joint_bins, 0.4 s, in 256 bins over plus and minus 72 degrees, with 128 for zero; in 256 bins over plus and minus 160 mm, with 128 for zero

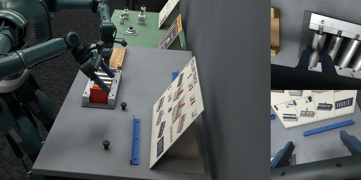R joints 86 81 -78 128 -118 68 -129, 475 -328 218, 68 0 -73, 1 -100 1, 110. L joints 83 35 -93 111 82 -85 77, 402 105 63, 0 0 -100, 0 -100 0, 24. Torso joints 408. Base. Camera 634 -1520 858, -4 87 -49, 100 8 5

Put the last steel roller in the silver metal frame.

128 128 128 128 128 128 128 255 127 128 127 127 126 129 128 25 128 128 128 128
